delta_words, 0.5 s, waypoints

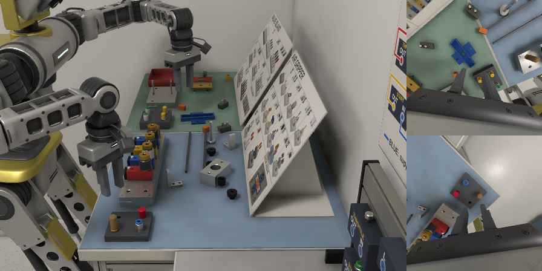R -209 557 851, 0 100 1, -59 1 -81, 29. L -75 549 1400, 0 100 0, -70 0 -71, 37. Base. Camera 676, -1 46 89, 100 3 0

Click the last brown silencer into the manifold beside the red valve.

R down 30 near 20 tipnear 1 L down 1 B501500500
